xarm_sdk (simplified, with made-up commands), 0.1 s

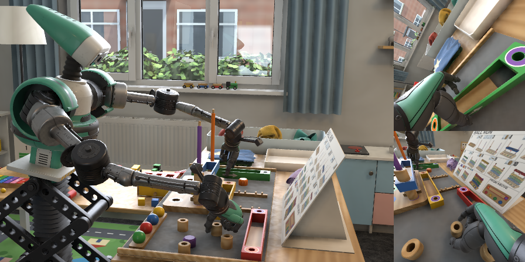R 608 -285 32, -34 41 -85, 77 64 0, 29, tips 15 16 124, 15 77 126, 6 43 74, -10 40 66, -22 39 59. L 587 328 32, -24 1 -97, -4 -100 0, 73, tips 15 3 124, 24 -102 126, 6 -68 125, -10 -40 67, -21 -39 60. Base. Camera 731 -1541 549, -14 97 -19, 99 15 1
right.set_servo_cartesian([607.8, -285.1, 31.9, -179.8, -32.0, 129.6])
right.set_gripper_position(255)
right.move_thumb(15.3, 16.3, 124.5)
right.move_index(15.2, 77.0, 125.7)
right.move_middle(6.1, 43.2, 74.0)
right.move_ring(-9.6, 40.1, 65.9)
right.move_little(-21.5, 39.5, 59.2)
left.set_servo_cartesian([587.2, 328.0, 31.6, -180.0, 14.0, -2.6])
left.set_gripper_position(650)
left.move_thumb(14.6, 3.2, 124.2)
left.move_index(23.9, -102.0, 125.6)
left.move_middle(6.0, -68.3, 124.9)
left.move_ring(-10.1, -40.4, 66.5)
left.move_little(-21.0, -38.9, 60.0)
base.move(0.0, 0.0, 0.0)

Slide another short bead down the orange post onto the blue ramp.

right.set_gripper_position(258)
right.move_thumb(15.4, 16.3, 124.5)
right.move_index(15.2, 76.6, 125.7)
right.move_middle(6.1, 43.3, 74.1)
right.move_ring(-9.6, 40.1, 65.7)
right.move_little(-21.4, 39.4, 58.9)
left.set_gripper_position(635)
left.move_thumb(14.5, 3.2, 124.2)
left.move_index(24.1, -103.9, 125.4)
left.move_middle(6.0, -64.3, 124.9)
left.move_ring(-10.2, -40.3, 67.0)
left.move_little(-20.7, -38.9, 60.0)
base.move(0.1, 0.0, 0.0)
